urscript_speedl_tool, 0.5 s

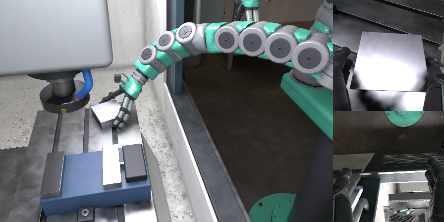R 273 384 1008, 0 100 0, 19 0 -98, 126, tips 0 -75 146, 12 74 147, -12 74 147. L -198 614 837, -64 67 -37, -50 0 86, 126, tips 0 74 146, 12 -73 147, -12 -73 147. Camera 639, 0 59 81, 100 0 0

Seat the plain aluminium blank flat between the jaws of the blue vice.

speedl(in_tool([0.000, 0.001, 0.000, 0.00, 0.00, 0.00]), a=5) # right
rq_move(0) # right
set_thumb([0.000, 0.000, 0.000]) # right
set_index([0.000, 0.000, 0.000]) # right
set_middle([0.000, 0.000, 0.000]) # right
speedl(in_tool([0.001, -0.001, 0.001, 0.00, 0.00, 0.00]), a=5) # left
rq_move(41) # left
set_thumb([0.000, 0.004, -0.001]) # left
set_index([0.000, 0.035, -0.002]) # left
set_middle([0.000, 0.034, -0.002]) # left
